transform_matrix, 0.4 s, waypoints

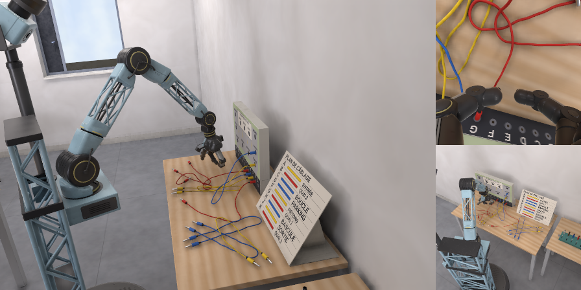R 757 76 87, 18 -2 -98, 2 100 -2, 17, tips 0 -21 158, 30 124 157, 0 19 160, -30 124 157. Base. Camera -82 -1439 888, 45 81 -37, 86 -51 -7
matrix: -0.984 0.018 0.179 0.757 0.014 1.000 -0.021 0.076 -0.180 -0.018 -0.984 0.087; gripper: 0.017; thumb: 0.000 -0.021 0.158; index: 0.030 0.124 0.157; middle: 0.000 0.019 0.160; ring: -0.030 0.124 0.157
base: 0.000 0.000 0.000

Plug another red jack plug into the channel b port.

matrix: -0.936 -0.350 -0.025 0.615 -0.350 0.927 0.132 0.149 -0.023 0.133 -0.991 0.090; gripper: 0.016; index: 0.030 0.124 0.158; ring: -0.030 0.125 0.157
